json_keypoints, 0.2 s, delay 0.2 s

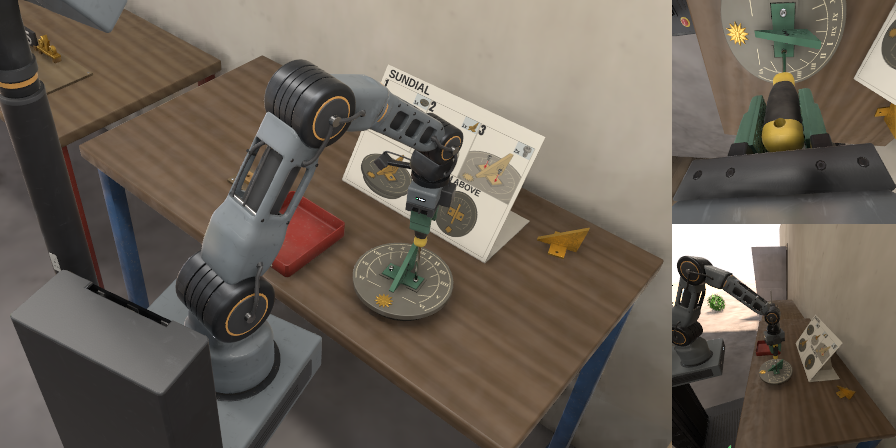R 477 -159 1057, 0 1 -100, 100 8 0, 31. Base. Camera -531 -476 1982, 66 33 -67, 47 -88 3
{"arm": {"points": [476.7, -159.4, 1177.0, 451.6, -160.8, 1056.9, 502.8, -156.7, 1057.1]}, "base": [0.0, 0.0, 0.000]}

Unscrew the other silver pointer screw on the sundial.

{"arm": {"points": [474.2, -159.5, 1177.5, 468.6, -167.8, 1057.5, 480.8, -151.1, 1057.5]}, "base": [0.0, 0.0, -0.001]}
